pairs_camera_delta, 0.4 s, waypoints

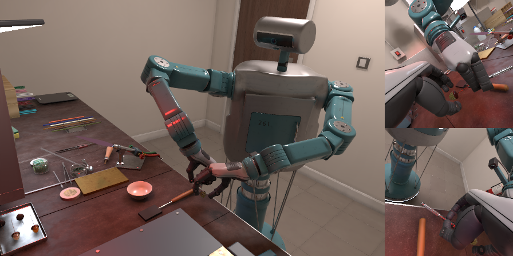R 24 184 895, -21 91 36, 97 16 16, 0, tips 19 37 106, 19 53 107, 7 44 63. L 36 187 825, -54 77 35, 83 41 37, 35, tips 15 -22 124, 21 -72 125, 4 -72 126. Camera 569, 7 -92 -39

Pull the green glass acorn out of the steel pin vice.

R: position x=+0 y=+0 z=+0 grip=+1 thumb thumb_x=+0 thumb_y=+5 thumb_z=-1 index index_x=+1 index_y=-6 index_z=-5 middle middle_x=+0 middle_y=+0 middle_z=+0 | L: position x=-1 y=+2 z=+3 grip=+1 thumb thumb_x=+0 thumb_y=+0 thumb_z=+0 index index_x=+0 index_y=+0 index_z=+0
